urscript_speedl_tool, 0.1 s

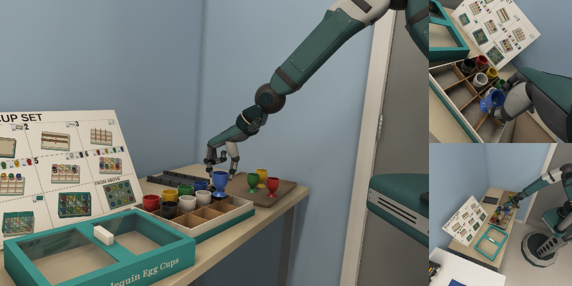R 29 227 871, 0 100 0, -91 0 42, 23, tips 15 20 124, 15 71 125, 6 46 63. Base. Camera 354, 1 16 99, 100 -6 0

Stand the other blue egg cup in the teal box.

speedl(in_tool([0.244, 0.052, -0.002, 0.01, 0.02, -0.41]), a=5)
rq_move(234)
set_thumb([0.000, 0.000, 0.000])
set_index([0.000, 0.000, 0.000])
set_middle([0.000, 0.000, 0.000])
set_base([0.000, 0.000, 0.00])
